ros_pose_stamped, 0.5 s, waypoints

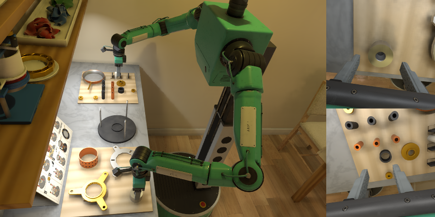R 528 -330 176, 0 0 -100, 0 -100 0, 46. L 456 430 84, 0 0 -100, -7 -100 0, 78. Base. Camera 562 965 1015, -21 -73 -65, -98 15 14
right_pose: {position: {x: 0.5278, y: -0.3303, z: 0.1758}, orientation: {x: -1.000, y: -0.001, z: 0.001, w: 0.001}}
right_gripper: {position: 0.0465}
left_pose: {position: {x: 0.4564, y: 0.4304, z: 0.0844}, orientation: {x: -0.999, y: 0.036, z: -0.001, w: 0.000}}
left_gripper: {position: 0.0780}
base: {forward: 0.0000, left: 0.0000, turn_left: 0.000}

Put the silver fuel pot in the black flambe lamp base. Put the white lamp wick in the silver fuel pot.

right_pose: {position: {x: 0.5389, y: -0.4520, z: 0.1557}, orientation: {x: -1.000, y: 0.000, z: 0.000, w: -0.001}}
left_pose: {position: {x: 0.4570, y: 0.4284, z: 0.0491}, orientation: {x: -0.999, y: 0.035, z: -0.002, w: 0.001}}
